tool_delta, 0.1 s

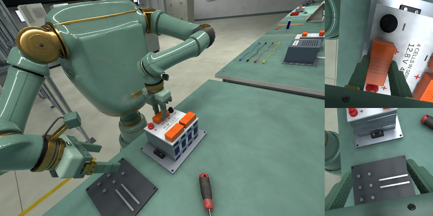R -206 308 247, 41 79 46, 75 0 -67, 90. L -63 365 484, 0 100 0, 74 0 -68, 32. Base. Camera 504, -9 57 82, 99 15 0

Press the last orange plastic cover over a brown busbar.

R500500500 L501501501500500500490
